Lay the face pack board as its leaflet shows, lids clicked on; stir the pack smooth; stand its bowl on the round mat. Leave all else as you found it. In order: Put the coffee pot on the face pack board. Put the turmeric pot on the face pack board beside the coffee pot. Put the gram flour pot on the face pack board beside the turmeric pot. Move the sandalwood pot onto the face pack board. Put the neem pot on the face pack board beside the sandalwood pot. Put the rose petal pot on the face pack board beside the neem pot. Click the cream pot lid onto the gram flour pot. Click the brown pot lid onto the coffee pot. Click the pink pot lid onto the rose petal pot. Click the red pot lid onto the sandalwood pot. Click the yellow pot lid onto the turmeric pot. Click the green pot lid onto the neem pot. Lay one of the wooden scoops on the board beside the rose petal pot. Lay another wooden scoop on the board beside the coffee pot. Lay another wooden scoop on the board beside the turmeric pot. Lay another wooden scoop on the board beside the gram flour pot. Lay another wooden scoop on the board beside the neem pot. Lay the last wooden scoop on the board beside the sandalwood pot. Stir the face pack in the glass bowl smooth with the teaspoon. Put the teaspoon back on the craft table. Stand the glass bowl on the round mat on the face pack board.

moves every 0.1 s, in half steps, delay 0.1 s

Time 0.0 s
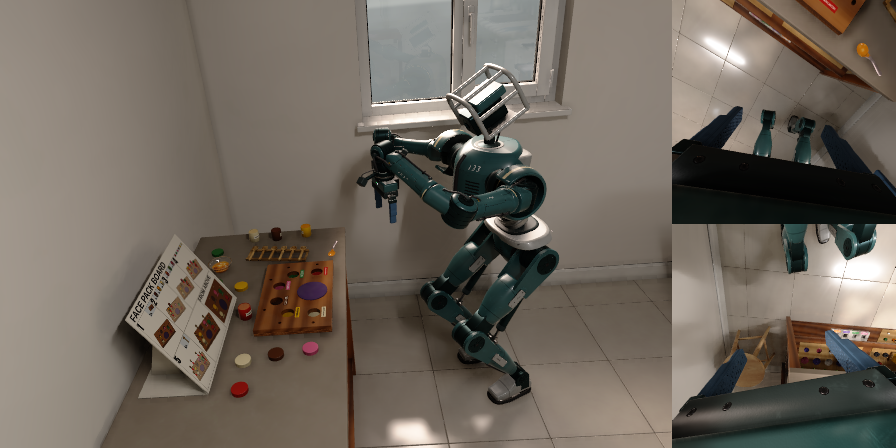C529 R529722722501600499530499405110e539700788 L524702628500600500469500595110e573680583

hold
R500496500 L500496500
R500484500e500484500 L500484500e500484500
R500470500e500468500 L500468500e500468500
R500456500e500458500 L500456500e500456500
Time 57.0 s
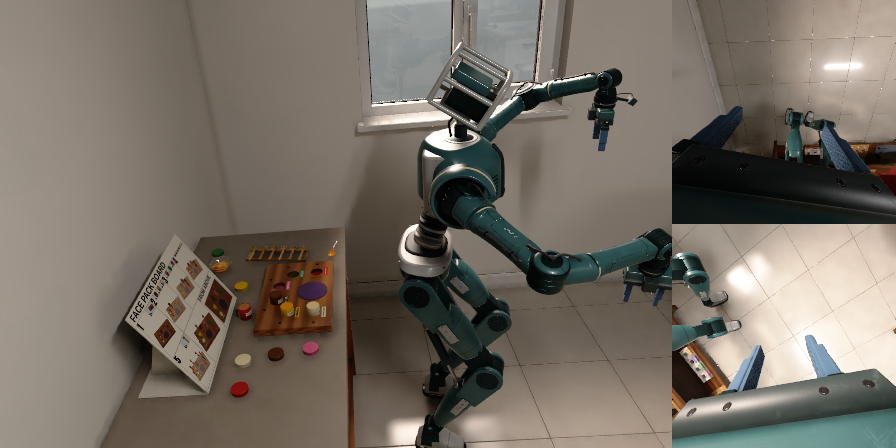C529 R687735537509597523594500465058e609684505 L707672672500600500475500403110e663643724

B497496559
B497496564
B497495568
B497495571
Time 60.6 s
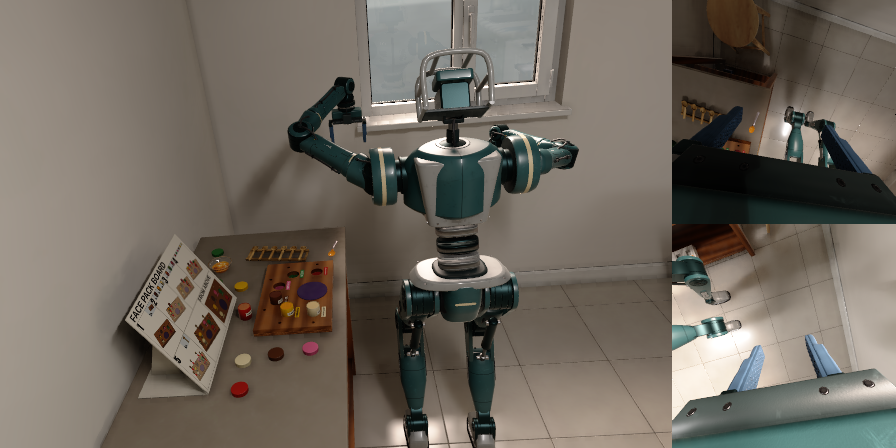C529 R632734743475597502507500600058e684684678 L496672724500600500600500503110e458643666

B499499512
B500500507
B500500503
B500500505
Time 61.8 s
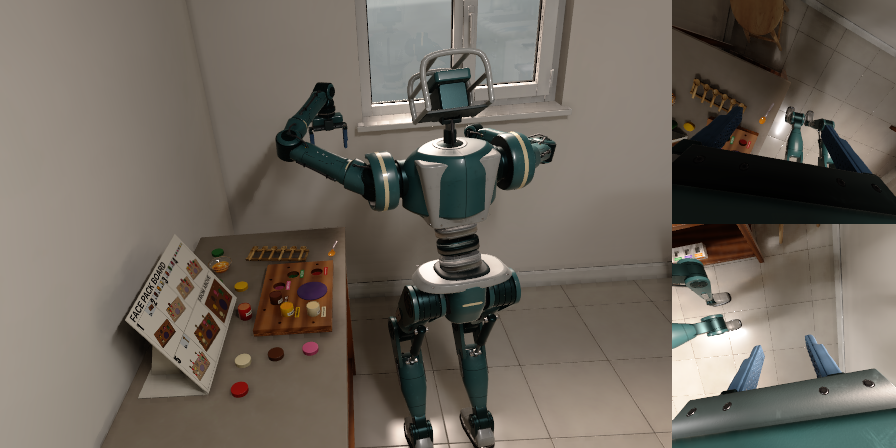C529 R607735750475597498491500600058e671684694 L477672709500600500598500520110e450642646

B499505554
B500505558
B500506563
B500506566
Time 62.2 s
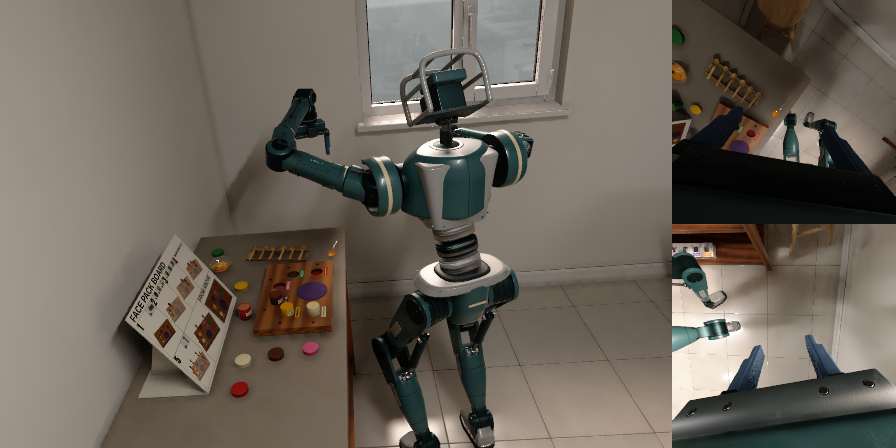C529 R583734753476597494475500597058e655684707 L460672692500600500594500535110e444643627

B499507570
B499507574
B499507577
B500507579
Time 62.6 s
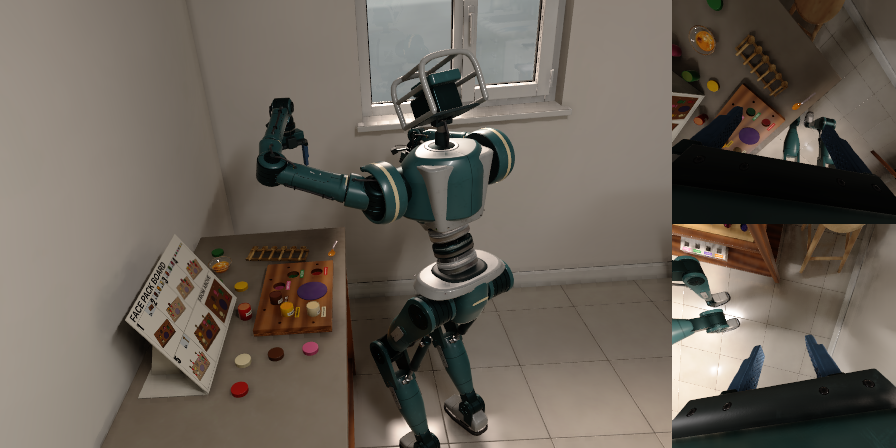C529 R551735751478597489456500590058e631684720 L443672666500600500584500554110e440643600

B500507582
B500508585
B499508586
B499508588
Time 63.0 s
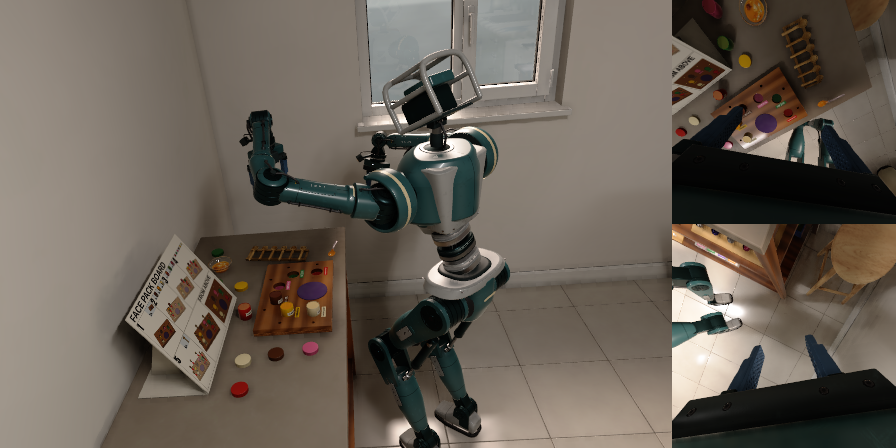C529 R514735741481597484436500577058e600684730 L430672633500600500569500572110e443643568

B499508589
B499508590
B499508590
B499508590
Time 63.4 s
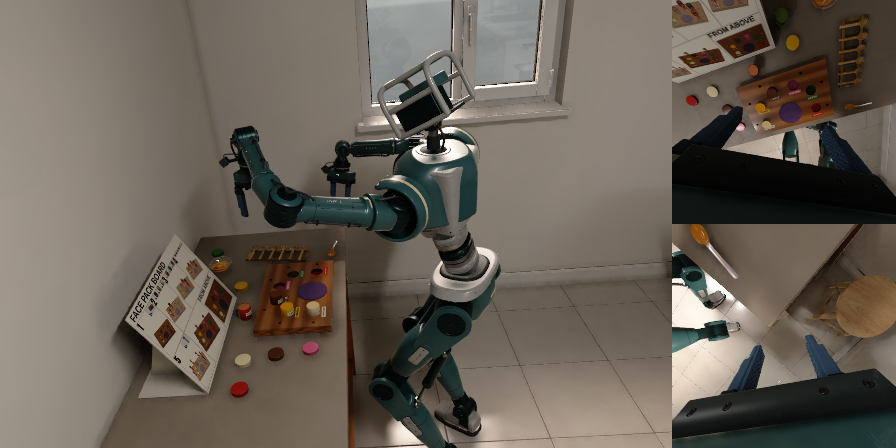C529 R480735720486597479418500558058e566684732 L426672594500600500549500587110e455643535

B500509590
B500509589
B499508588
B499508588
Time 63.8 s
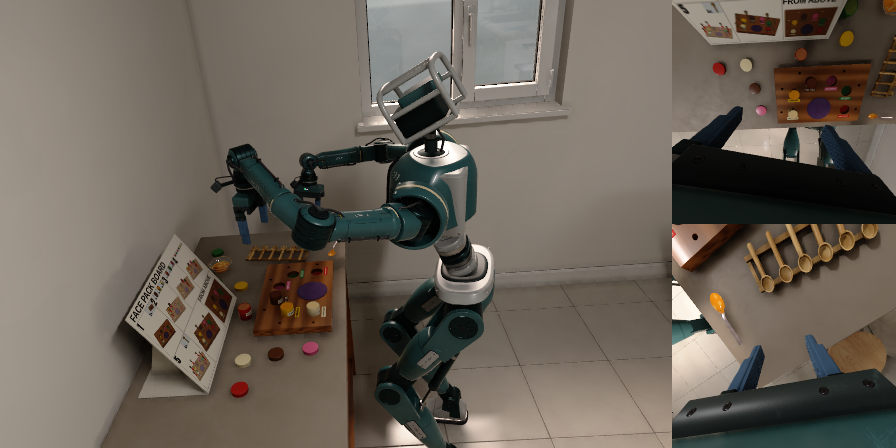C529 R451735691492597477406500535058e531684724 L431672556500600500525500597110e475643506

B499508586
B500507583
B499507581
B499507578
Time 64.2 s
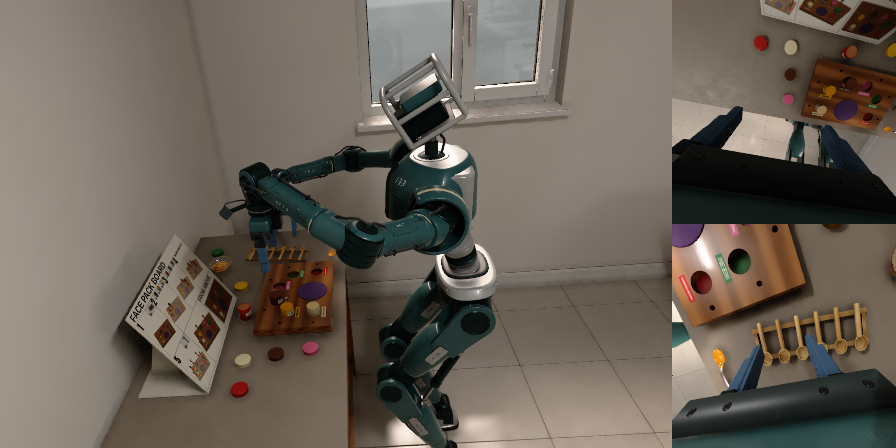C529 R431735658498597475401500511058e501684709 L446672521500600500500500600110e500643483

B499507575
B500507572
B500506567
B500506563
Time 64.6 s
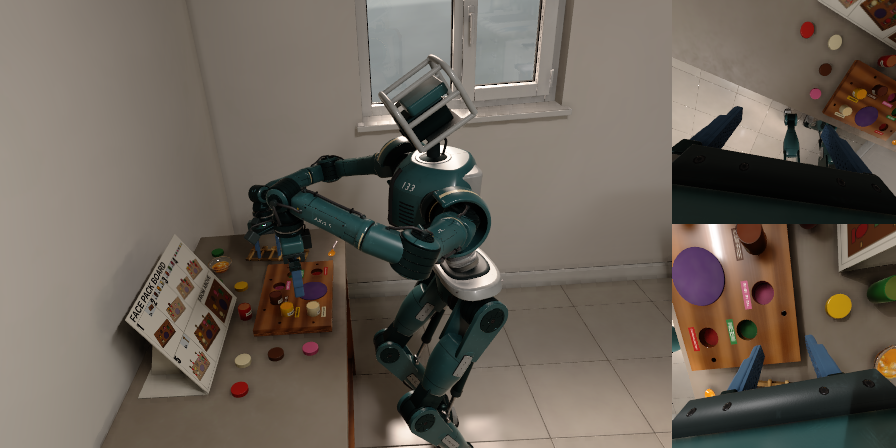C529 R422735625503597475401500489058e478684690 L465672495500600500479500598110e527643470

B500505559
B500505555
B500504550
B499504545
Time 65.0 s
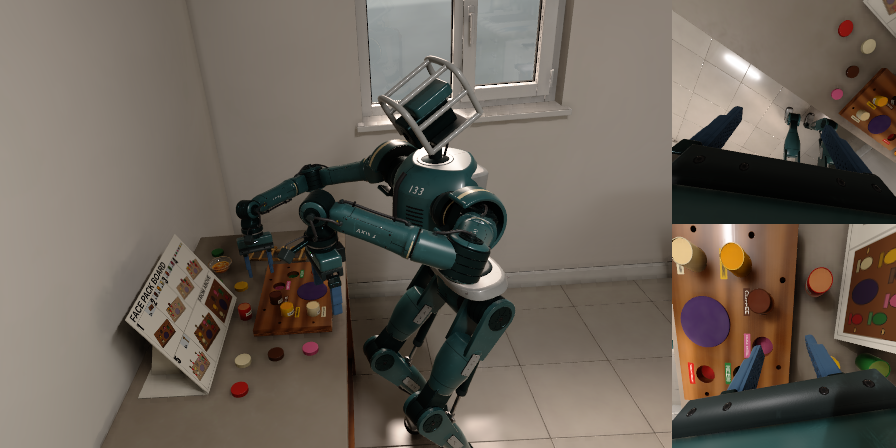C529 R419735599507597476404500473058e463684672 L483672478500600500463500593110e549643463

B499504540
B500504534
B500503529
B500502524
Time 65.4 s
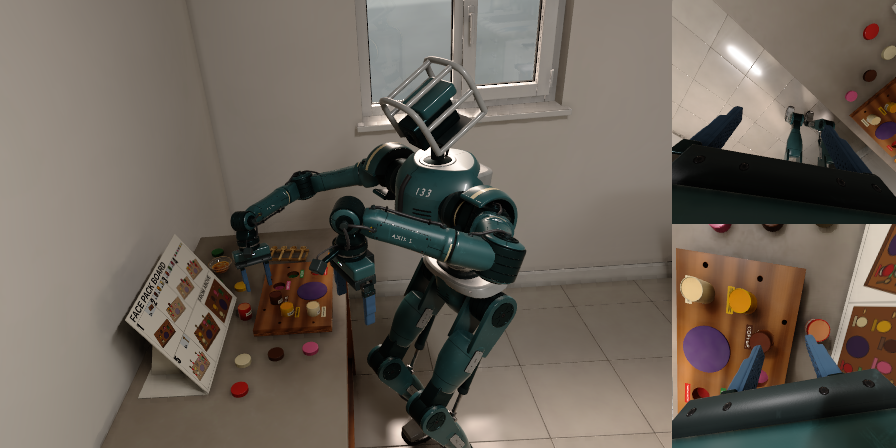C529 R420734582509597477407500462058e455684658 L497672468500600500453500588110e566643461

B500501518
B500501513
B500501507
B502503502
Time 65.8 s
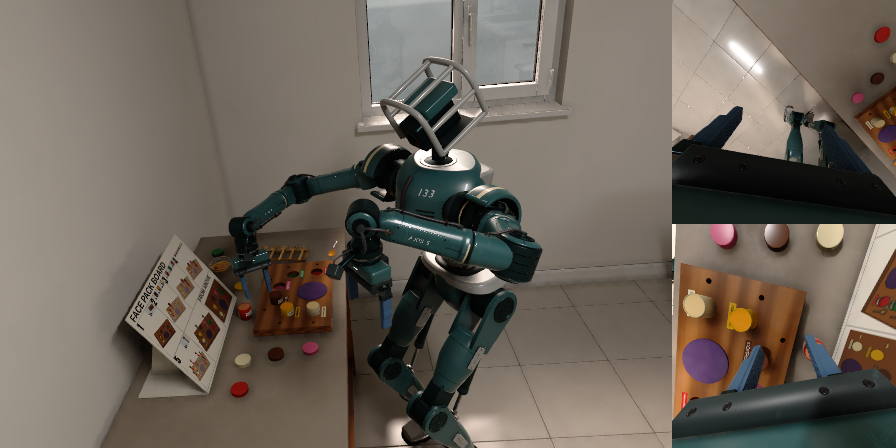C529 R421735574511597477409500458058e452684651 L503672465500600500448500586110e573643460

B508509500
B515516500
B519521501
B518520501
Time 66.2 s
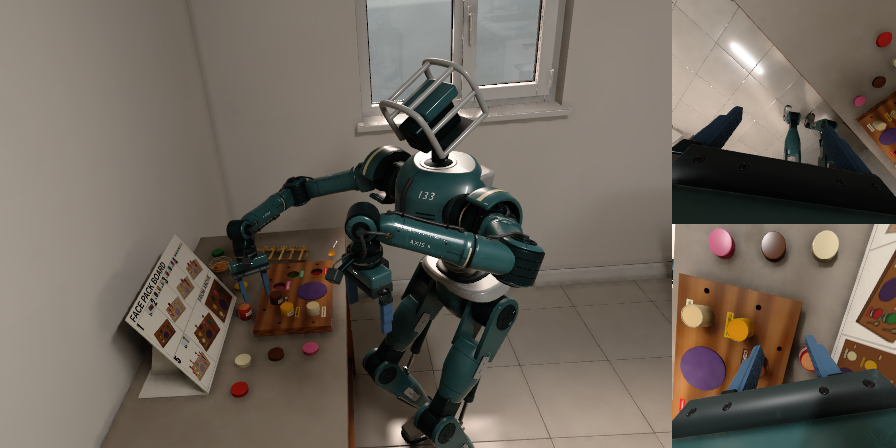C529 R420734568511597477409500458058e451684646 L502672459500600499448501586110e573642456

B512513501
hold
hold
hold
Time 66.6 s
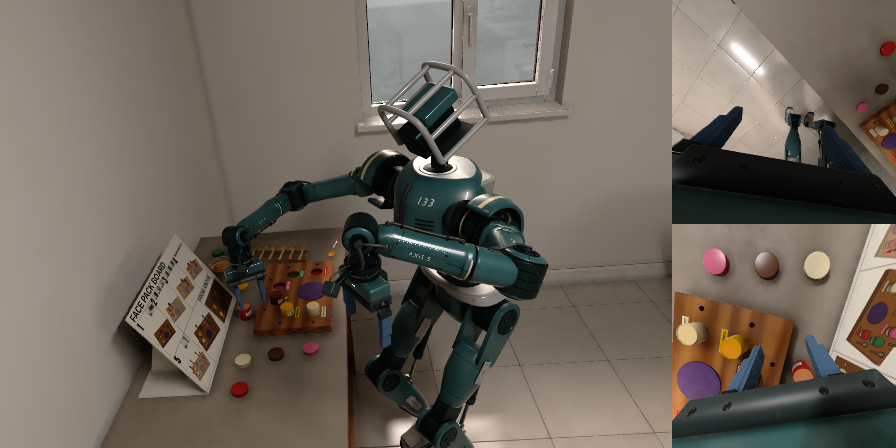C529 R418735561511597478410500457058e449684638 L501672452500600500448500585110e572643448

hold
hold
hold
hold
R493502507500492500500
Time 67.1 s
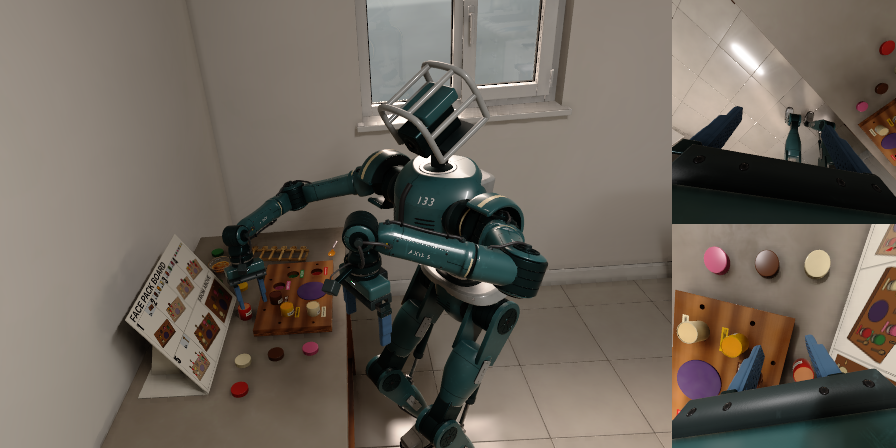C529 R418734562511597477410500457058e449684639 L501672453500600500448500585110e572642449

R485506516500480500500
R474514533499462499500
R464520546499448499500
R457526556499440499500
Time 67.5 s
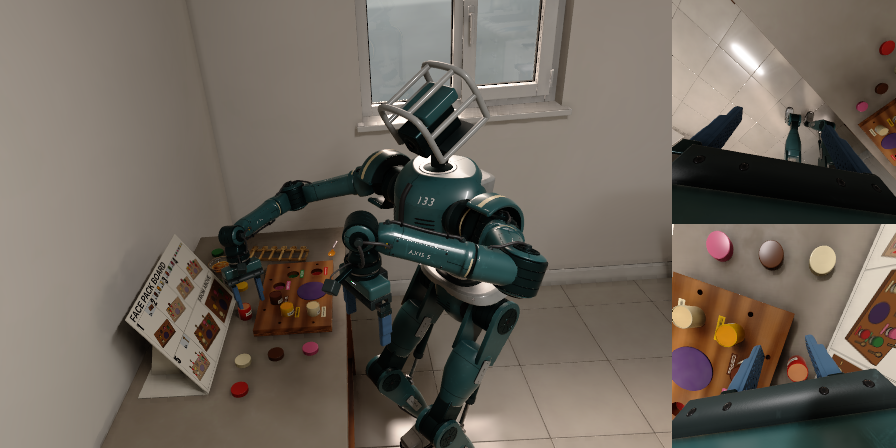C529 R415736565514597479417500445058e449684638 L501672453500600500448500585110e572642449

R459526555497438500500
R468522542499452501500
R482514524500470500500
R493506510500486500500
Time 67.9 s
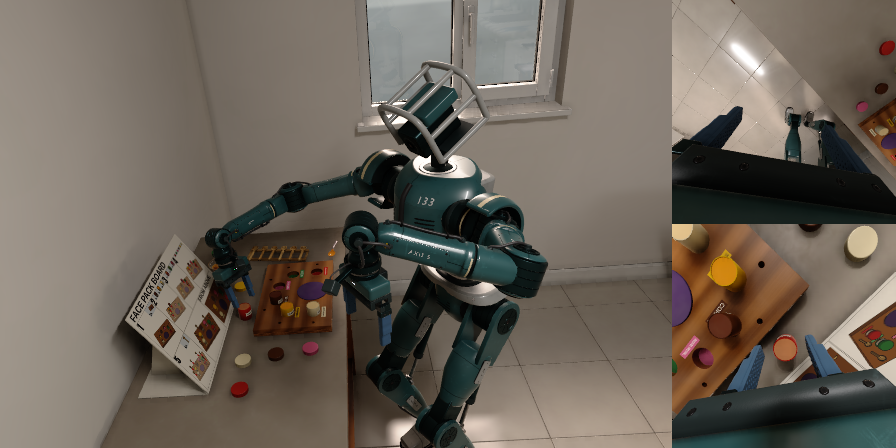C529 R407741576522596485444499417058e449684636 L501672453500600500448500585110e572642449

R497502503
hold
hold
R500510500
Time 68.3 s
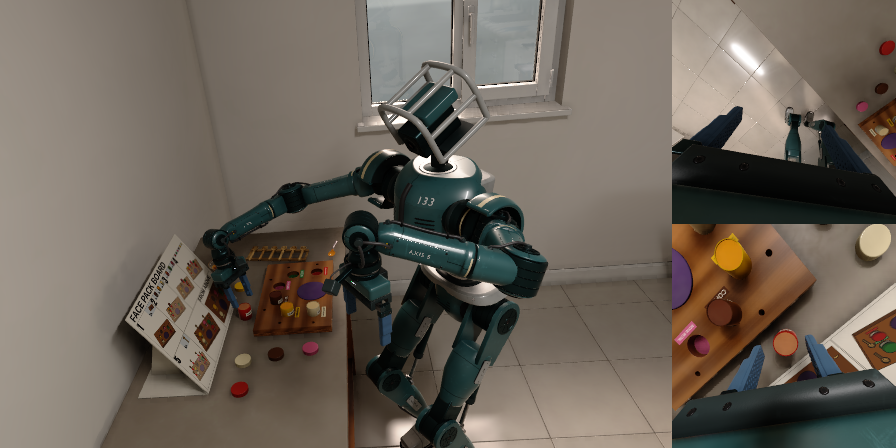C529 R406742578523596486450499414058e448684635 L501672453500600500448500585110e572642449

R500522500
R501538501
R503544500
R503538500
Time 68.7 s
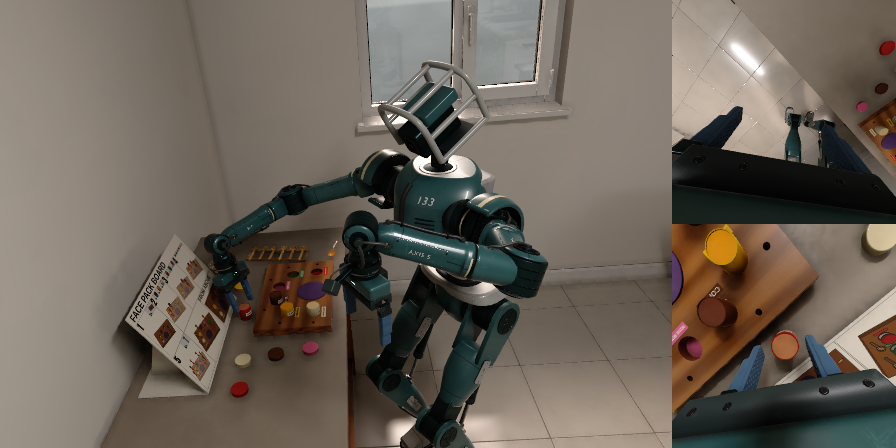C529 R406747578523596486450499414058e449686634 L501672453500600500448500585110e572642449

R500524497
R501512499
R500504500
hold
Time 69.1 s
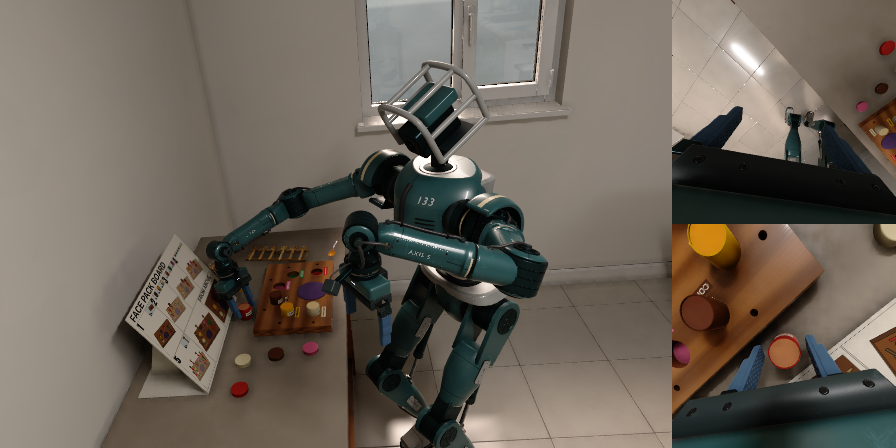C529 R407752577523596486450499414058e449688633 L501672453500600500448500585110e572642449

R499500501501500501474
hold
hold
hold
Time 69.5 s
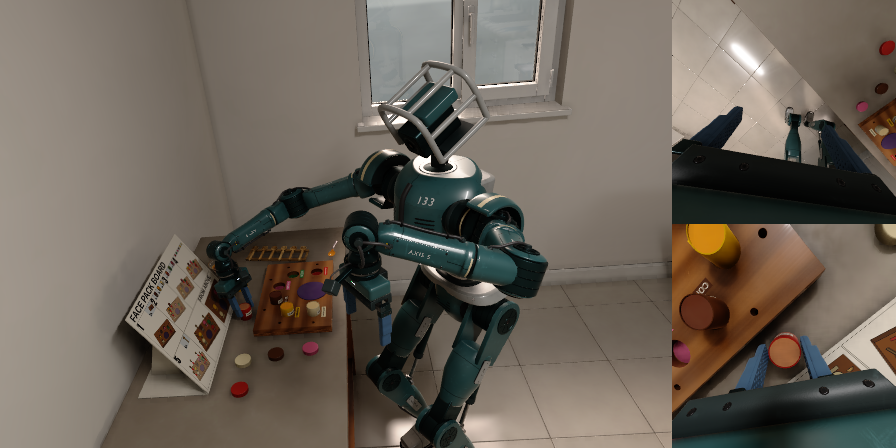C529 R407752578522597487450500414040e449688633 L501672453500600500448500585110e572642449

hold
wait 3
R500488500
R503474503
R510456510
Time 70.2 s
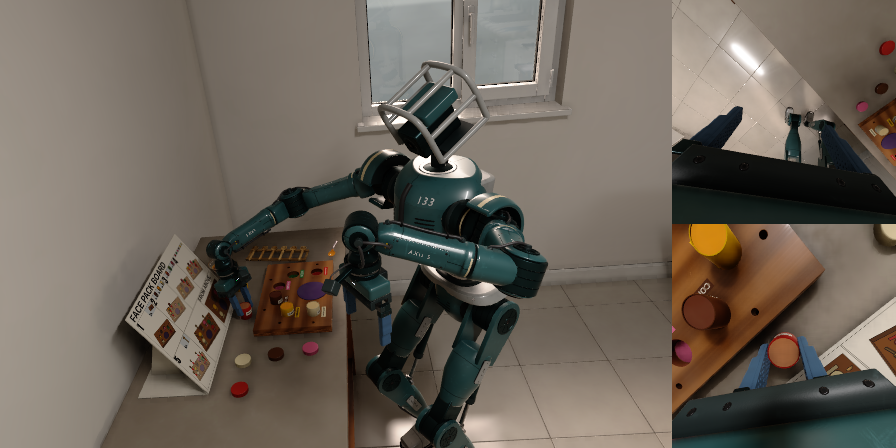C529 R407750578522597487450500414038e449688634 L501672453500600500448500585110e572643449

R525444521
R542434537
R559432551
R572440558
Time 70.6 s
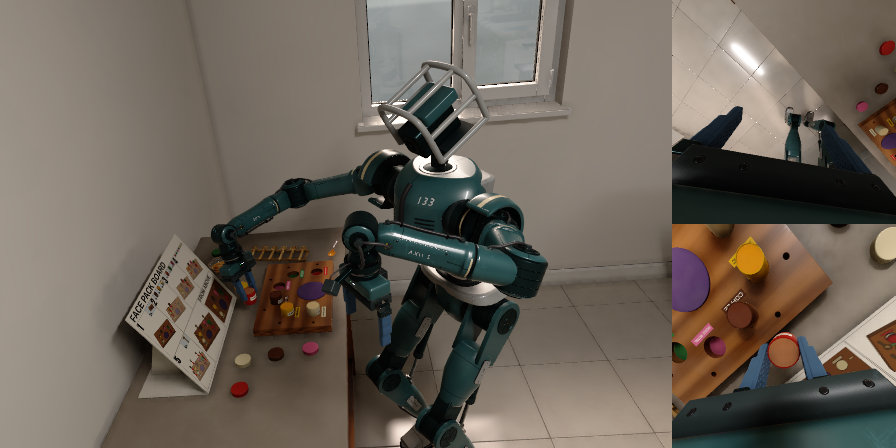C529 R413739583522597487450499414038e450684643 L501672453500600500448500585110e572643449

R581452563
R585468567
R588480573500502497500
R589492574
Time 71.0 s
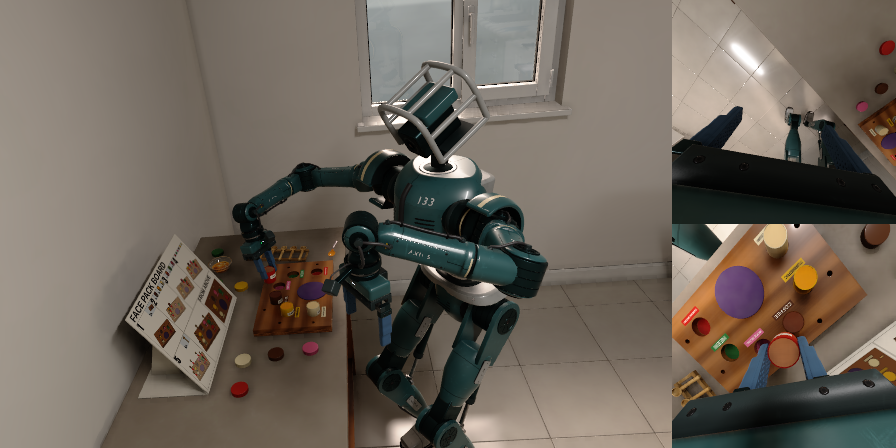C529 R429730596521597486450499414038e458678662 L501672453500600500448500585110e572643449

R589500574
R589512572
R588524570
R581540566
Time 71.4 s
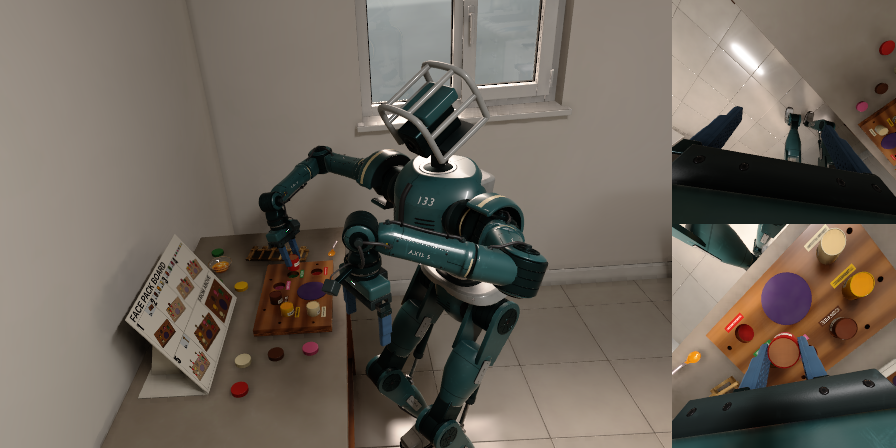C529 R448730611522597486449499414038e472670680 L501672453500600500448500585110e572643449

R571550562
R553550548500500500500
R538544536
R520530519
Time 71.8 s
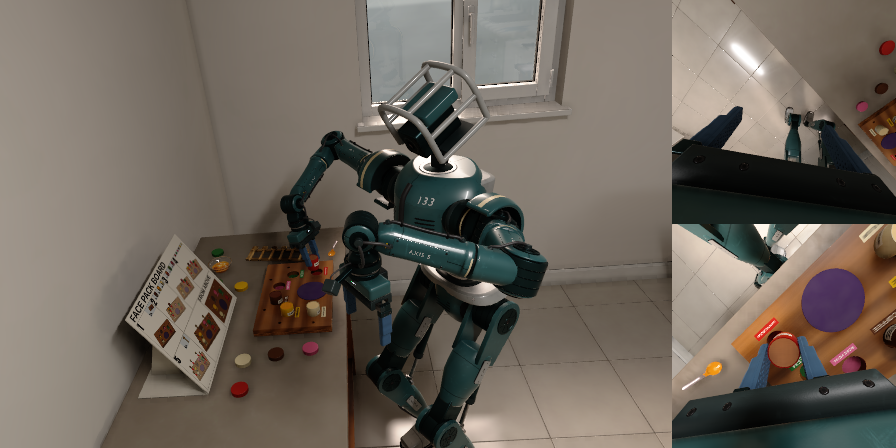C529 R461740623522597486449499414038e485661688 L501672453500600500448500585110e572643449

R509520508
R501510501
hold
hold
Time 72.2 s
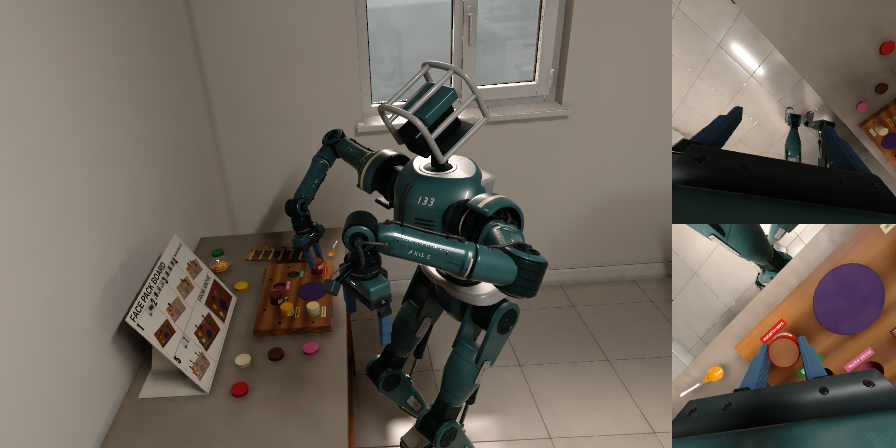C529 R463744625522597486449499414038e486659689 L501672453500600500448500585110e572642449

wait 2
R497500500
R496504502
R497508500
R500510500
R500510500
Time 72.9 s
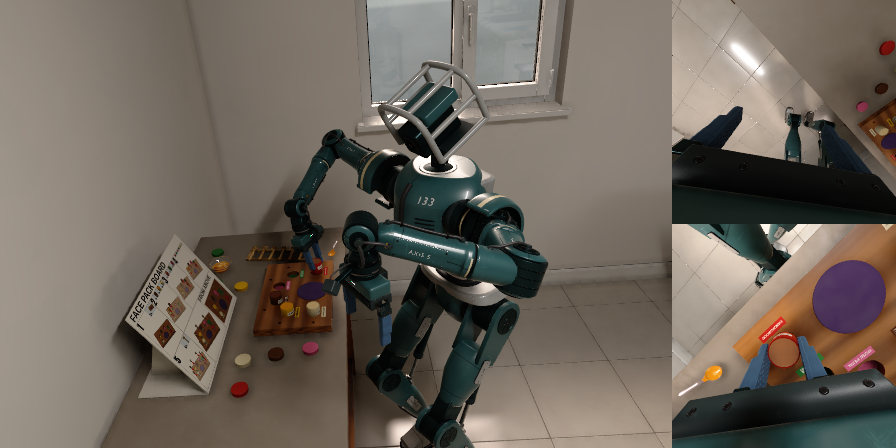C529 R462745625522597486449499414038e486660689 L501672453500600500448500585110e572642449

R501510501
R500510500
R500510500
R500508500
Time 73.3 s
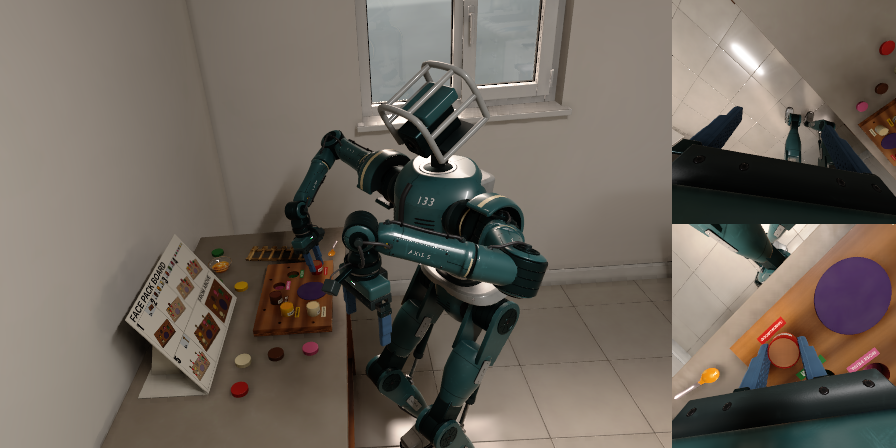C529 R462747625522597486449499414038e485661688 L501672453500600500448500585110e572642449

R500506500
R500504500
R500502500500502500520
hold
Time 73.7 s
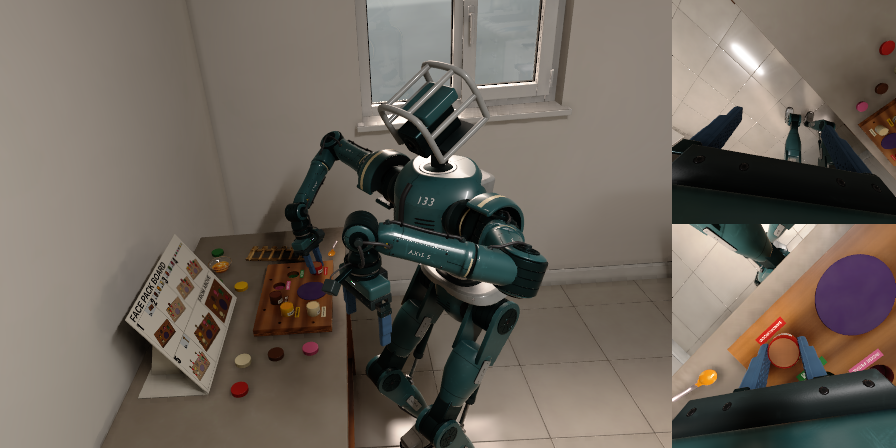C529 R462748625522597486449499414038e485661688 L501672453500600500448500585110e572642449

hold
hold
hold
hold
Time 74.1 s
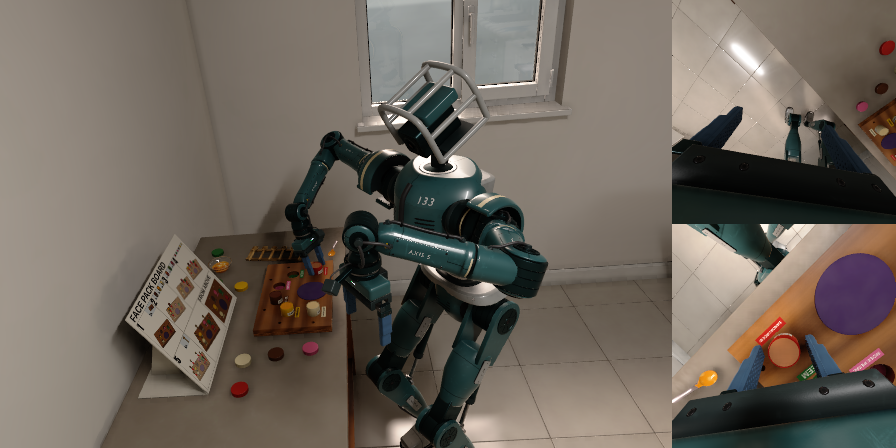C529 R462748625522597486448499415058e485661688 L501672453500600500448500585110e572642449

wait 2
R500490500
R499478499
R489464497500506500500
R473456496499516499500
R446454493497530497500
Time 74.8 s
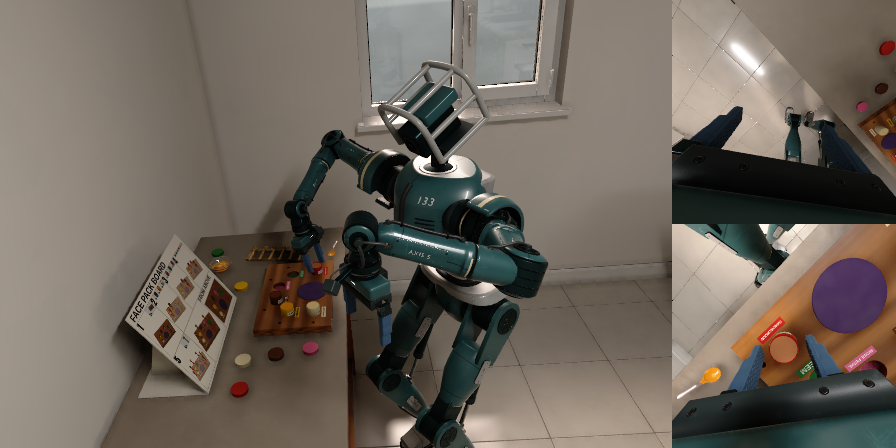C529 R462744624522597486447499415058e486660689 L501672453500600500448500585110e572642449

R425462489494540494500
R401474485493550493500
R385488484493558493500
R378498483493562496500
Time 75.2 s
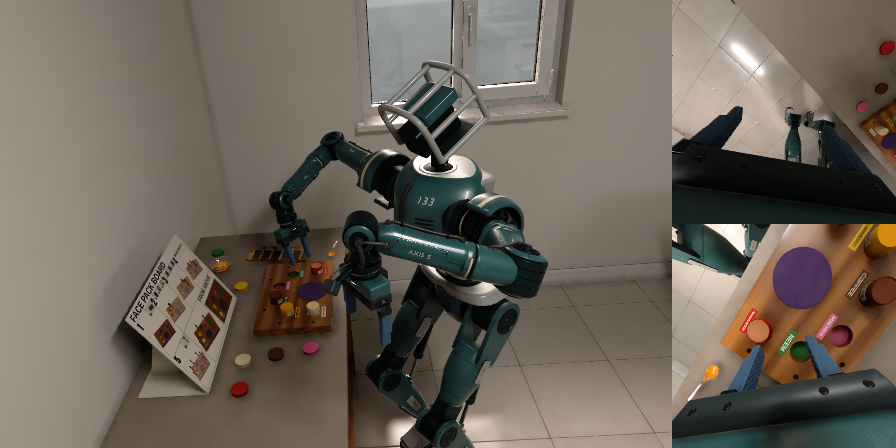C529 R447736622520595477426499433058e483662687 L501672453500600500448500585110e572642449

R378504483493562496500
R379506482491562497500
R379506482492562500500e457530464
R379508484492562500500e461526463
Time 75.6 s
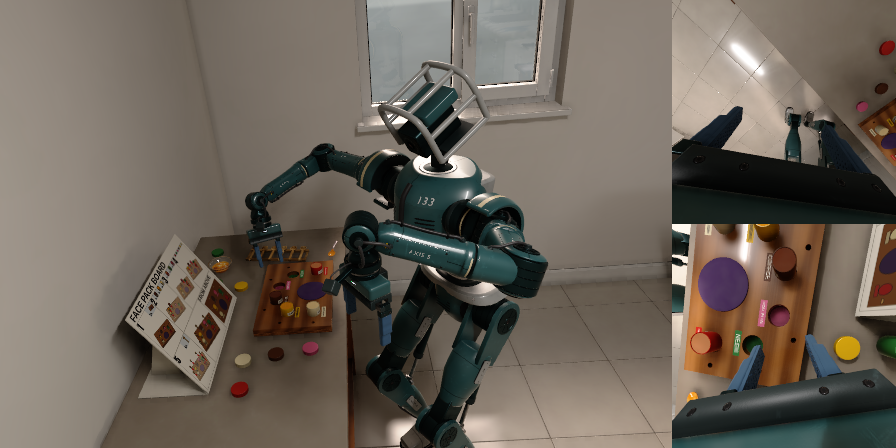C529 R422736618511593465404500471058e474670681 L501672453500600500448500585110e572642449

R378510489492564500500e458526457
R378516489493564502500e459528453
R379516487493560504500
R392516488493554504500
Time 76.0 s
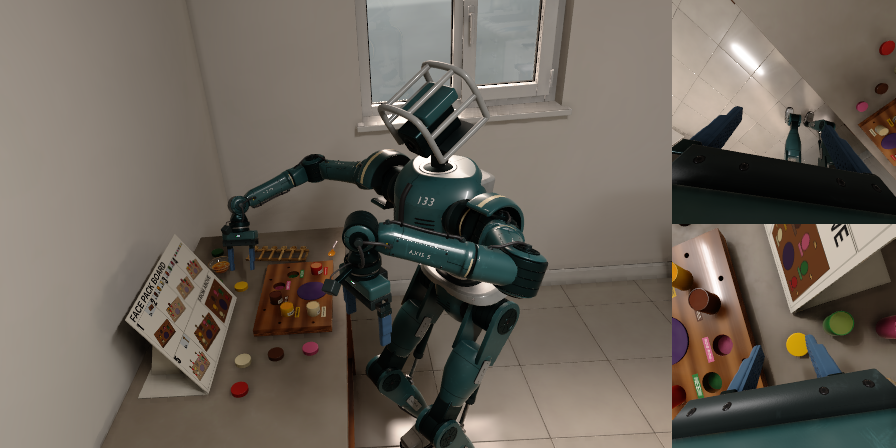C529 R397738615494590458401500515058e465676672 L501672453500600500448500585110e572642449

R409514491493546504500
R436510494496534504500
R460506498499522504500
R480502500
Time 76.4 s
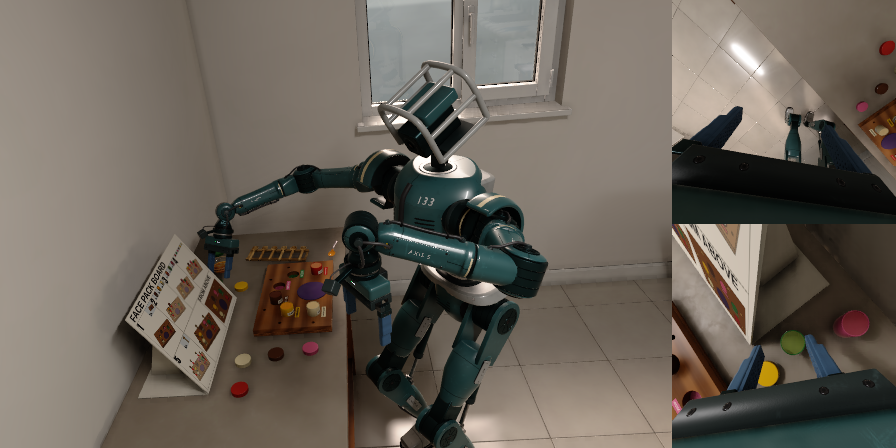C529 R379741613478588458411500546058e459680662 L501672453500600500448500585110e572642449

hold
hold
hold
R501512501
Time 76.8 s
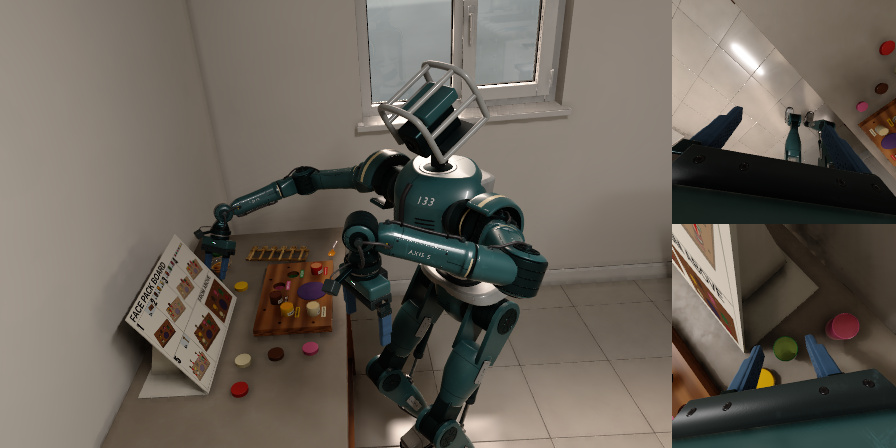C529 R376741613476588459414499550058e458681661 L501672453500600500448500585110e572642449

R503524500
R501538499
R500546497
R500540500
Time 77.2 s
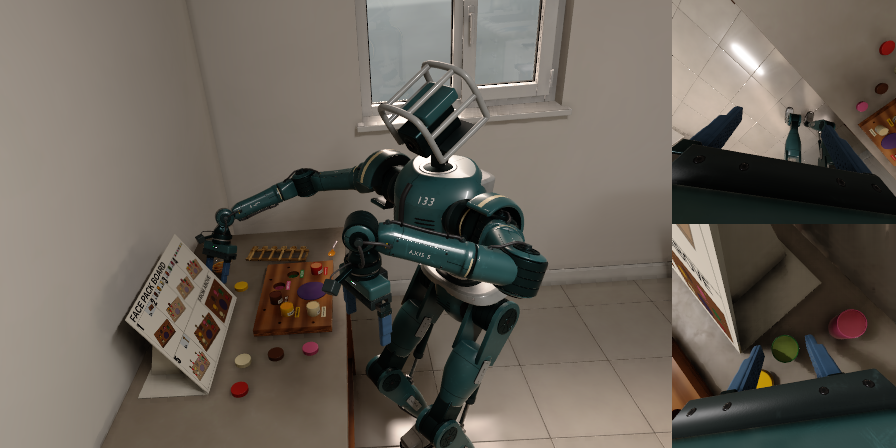C529 R376747613476588459413499550058e458682660 L501672453500600500448500585110e572642449

R500526500
R500512500
hold
hold
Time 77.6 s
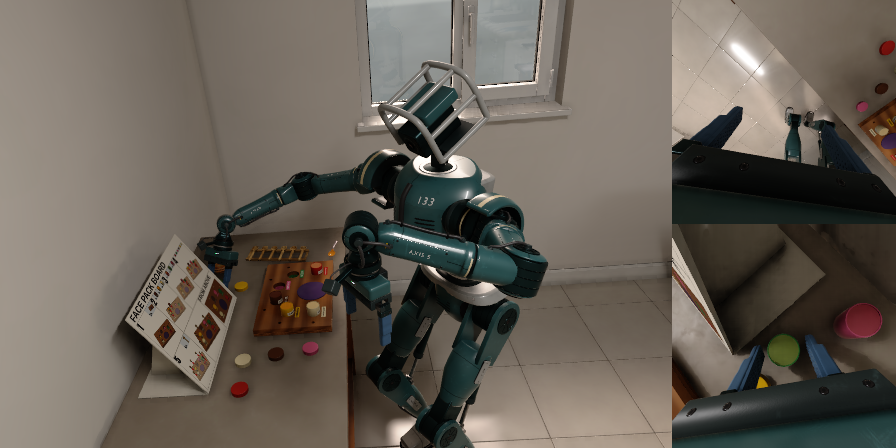C529 R376752613476588459413499550058e458685658 L501672453500600500448500585110e572642449

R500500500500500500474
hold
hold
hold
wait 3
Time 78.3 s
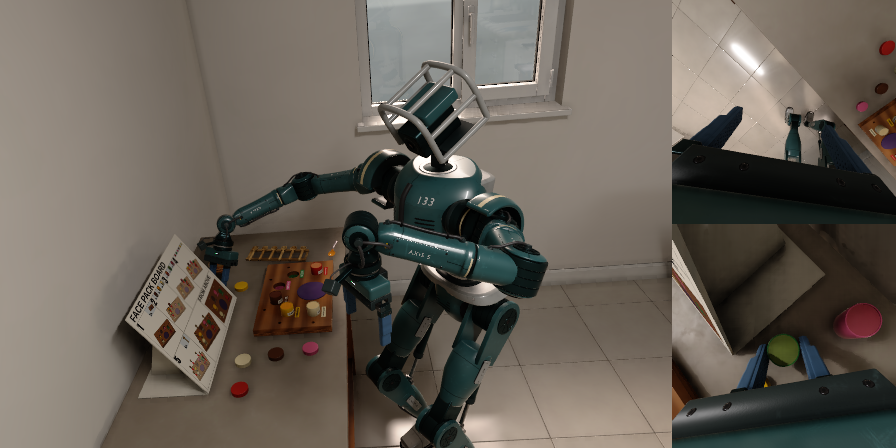C529 R376752613476588459413499550039e458685658 L501672453500600500448500585110e572642449

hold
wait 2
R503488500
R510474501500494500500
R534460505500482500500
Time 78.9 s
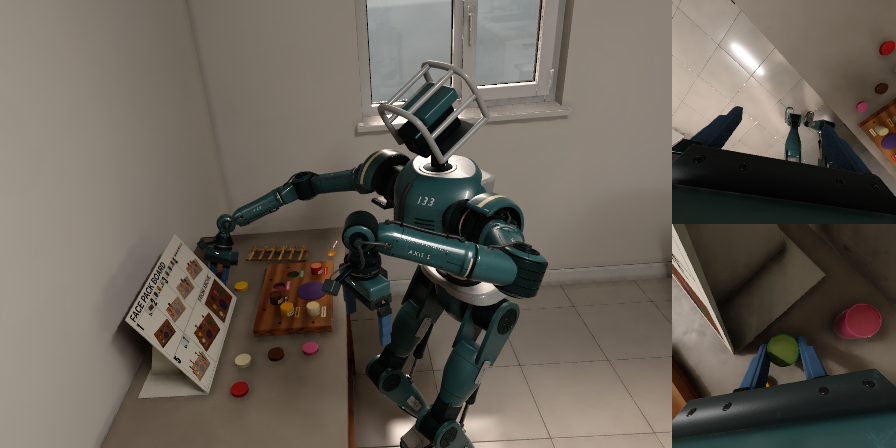C529 R377750613476588459413499550038e458684659 L501672453500600500448500585110e572642449

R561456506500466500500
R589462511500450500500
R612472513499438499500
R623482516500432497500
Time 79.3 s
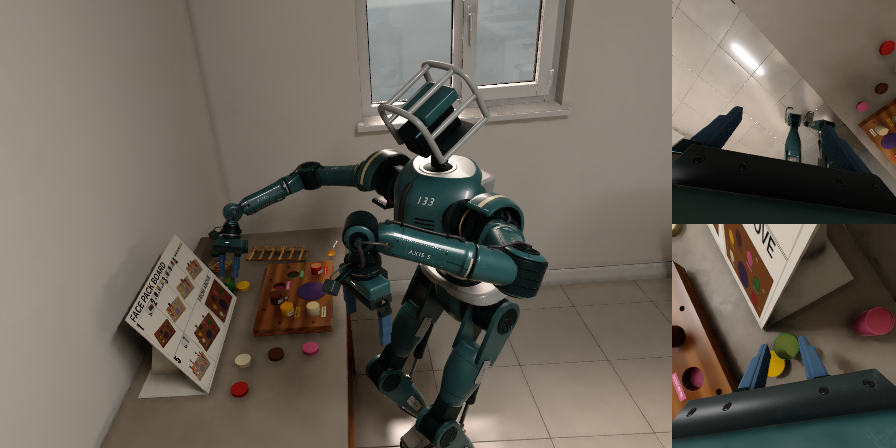C529 R391742614487588454403498525039e463680668 L501672453500600500448500585110e572642449

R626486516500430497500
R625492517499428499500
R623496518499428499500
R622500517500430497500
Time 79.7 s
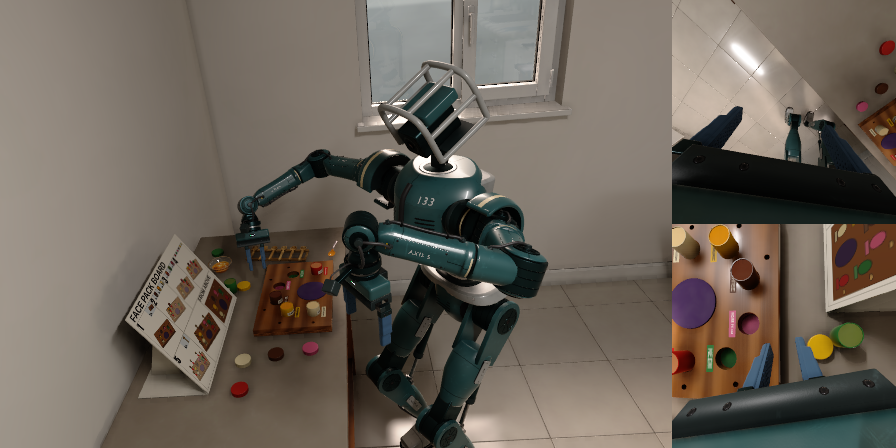C529 R416740618510588454403499476032e472673679 L501672453500600500448500585110e572642449

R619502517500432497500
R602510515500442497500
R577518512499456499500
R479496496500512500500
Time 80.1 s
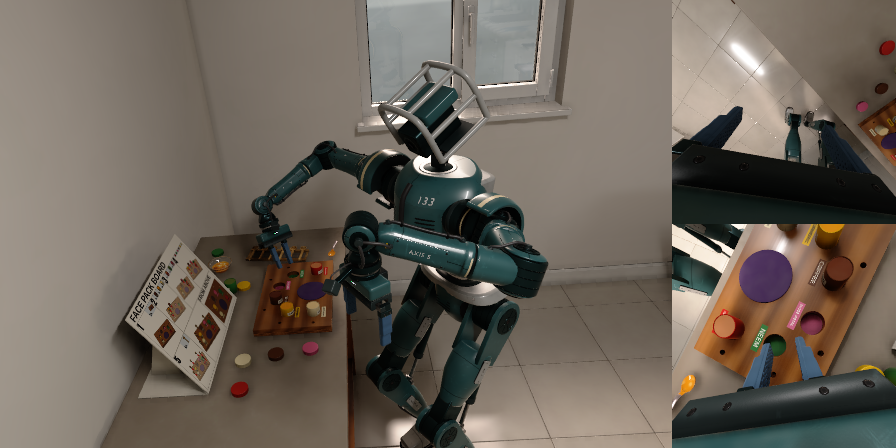C529 R438741622529588463422499437032e477668684 L501672453500600500448500585110e572642449

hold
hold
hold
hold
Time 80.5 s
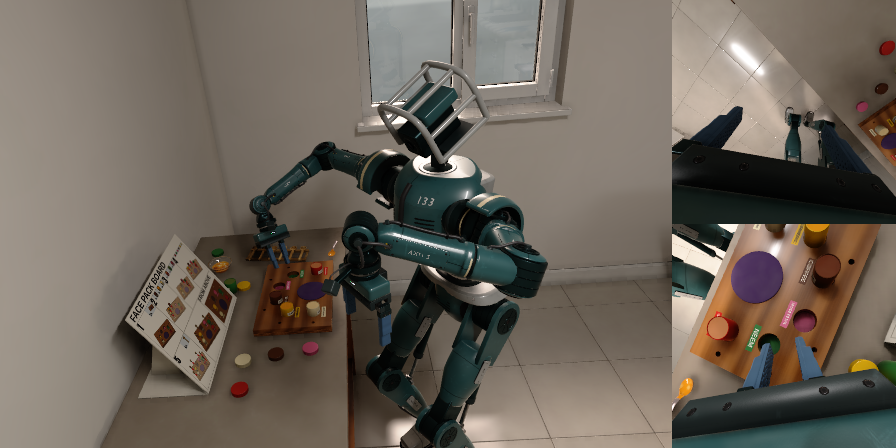C529 R434740621526588460417499444032e477668683 L501672453500600500448500585110e572642449

R492500500500502500526
R482500499500506500500
R464498494500514500500
R449496490500520500500
